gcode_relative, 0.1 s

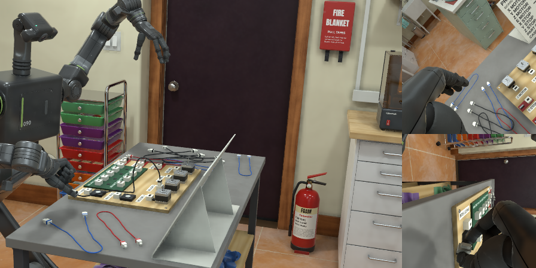R 487 -249 911, 47 51 -72, -70 71 4, 0, tips 15 34 124, 17 54 125, 6 45 63, -10 43 56, -22 41 51. L 404 266 1262, 0 0 -100, -100 0 0, 96, tips 15 12 123, 21 -106 124, 4 -106 125, -13 -107 122, -28 -104 102. Base. Camera 1518 -1408 1498, -45 86 -25, 88 48 5

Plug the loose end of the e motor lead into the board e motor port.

T1 G91 G1 X0.0 Y-2.7 Z-9.2 A1.1 B-1.5 C5.0 S0.0
T2 G91 G1 X0.4 Y-0.2 Z-0.1
